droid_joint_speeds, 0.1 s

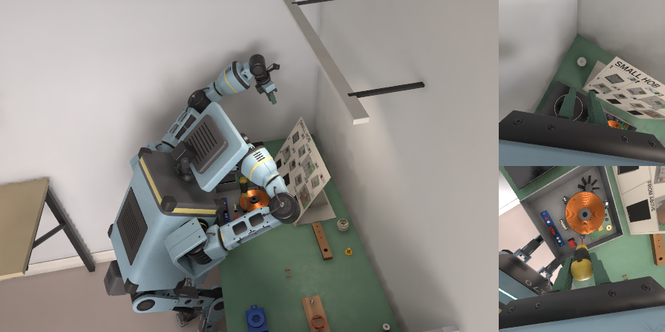R joints 141 18 -71 113 116 -105 40, 357 -34 234, 0 0 -100, 88 -48 0, 31. L joints 152 25 -84 49 91 -105 25, 663 270 353, 29 -1 -96, 0 -100 1, 22. Torso joints 307. Base. Camera -68 -1159 1454, 28 67 -68, 89 -44 -8

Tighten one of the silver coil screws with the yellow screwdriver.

[-0.07, -0.02, 0.02, 0.03, -0.05, 0.01, -1.90, 0.80, -0.06, 0.03, -0.01, 0.05, 0.00, 0.04, 0.02, 0.80, 0.023, 0.000, 0.000, 0.00]
